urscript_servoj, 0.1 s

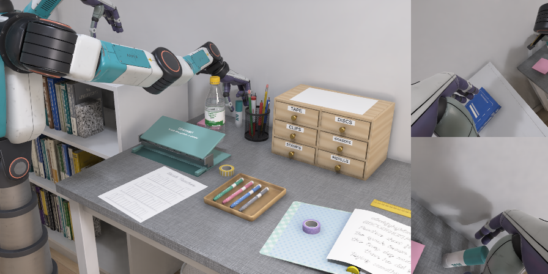R joints 70 3 -43 30 4 -64 35, 772 -180 80, -3 -29 -96, 97 -23 4, 55, tips 15 13 122, 23 83 123, 6 82 123, -9 31 79, -18 32 70. L joints 67 40 -35 121 51 -112 50, 512 171 333, 0 0 -100, -100 0 0, 93, tips 15 10 122, 21 -103 119, 4 -105 123, -13 -106 119, -28 -102 98. Torso joints 374. Camera -521 -1035 646, 72 56 -41, 61 -79 -1
servoj([1.2188, 0.0453, -0.7526, 0.5244, 0.0647, -1.1106, 0.6029]) # right
rq_move(105) # right
set_thumb([0.015, 0.013, 0.122]) # right
set_index([0.023, 0.083, 0.123]) # right
set_middle([0.006, 0.082, 0.123]) # right
set_ring([-0.009, 0.031, 0.079]) # right
set_little([-0.018, 0.032, 0.070]) # right
servoj([1.1765, 0.6920, -0.6191, 2.1094, 0.8942, -1.9578, 0.8745]) # left
rq_move(0) # left
set_thumb([0.015, 0.010, 0.122]) # left
set_index([0.021, -0.103, 0.119]) # left
set_middle([0.004, -0.105, 0.123]) # left
set_ring([-0.013, -0.106, 0.119]) # left
set_little([-0.028, -0.102, 0.098]) # left
set_torso([0.374])

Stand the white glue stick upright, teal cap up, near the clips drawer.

servoj([1.2084, 0.0560, -0.7524, 0.5550, 0.0646, -1.1260, 0.6046]) # right
rq_move(106) # right
set_ring([-0.009, 0.031, 0.078]) # right
servoj([1.1760, 0.6927, -0.6179, 2.1151, 0.8959, -1.9610, 0.8779]) # left
